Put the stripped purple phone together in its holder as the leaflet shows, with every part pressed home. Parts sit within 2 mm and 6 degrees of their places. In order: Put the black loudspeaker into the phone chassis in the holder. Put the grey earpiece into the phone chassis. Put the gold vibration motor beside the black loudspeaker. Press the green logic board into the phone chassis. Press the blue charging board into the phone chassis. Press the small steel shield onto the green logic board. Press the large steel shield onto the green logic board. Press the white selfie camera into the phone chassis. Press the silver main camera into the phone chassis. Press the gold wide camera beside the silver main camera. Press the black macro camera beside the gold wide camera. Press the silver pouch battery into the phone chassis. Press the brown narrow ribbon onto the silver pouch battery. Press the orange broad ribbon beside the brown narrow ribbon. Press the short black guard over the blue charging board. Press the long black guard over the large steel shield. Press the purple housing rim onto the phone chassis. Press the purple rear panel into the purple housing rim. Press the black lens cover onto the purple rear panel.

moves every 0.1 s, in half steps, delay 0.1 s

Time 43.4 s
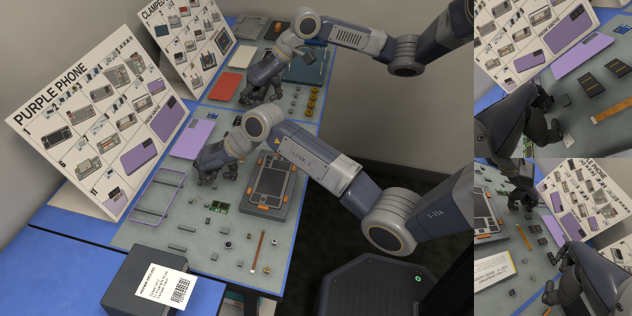C546 R517645444500600500404500474026t516518606i517575607m506544575r490540566l479539560e615618455 L487661389500600500597500477017t517475606i517430608m506456574r490460566l478461560e570629332

L496488499
L492492499500498500500i500500499
L487496501
L482498504500496500500
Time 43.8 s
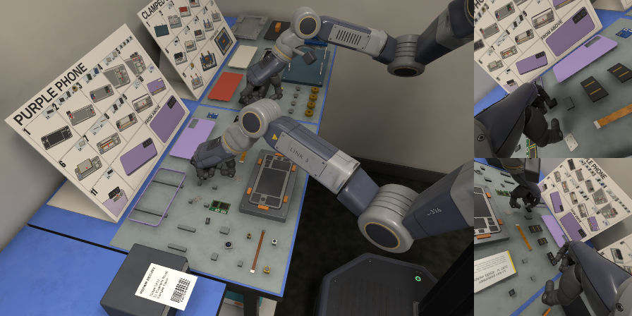C546 R517645443500600500404500474026t516518606i517575607m506544575r490540566l479539560e615618455 L485659390500600500597500477017t517475606i517430608m506456574r490460566l478461560e569628333

L477498504500496500500
L475498504500496500500
L477498504502494501500
L487498501
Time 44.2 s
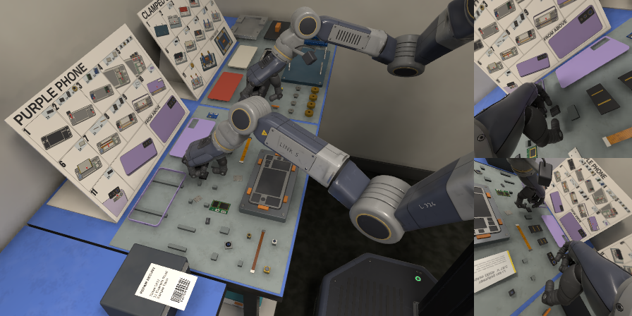C546 R517645444500600500404500474026t516518606i517575607m506544575r490540566l479539560e615618455 L480659391501600499598499480017t517475606i517430607m506456574r490460566l478461560e565625336

L498498499500500500500
hold
hold
hold
L501502496
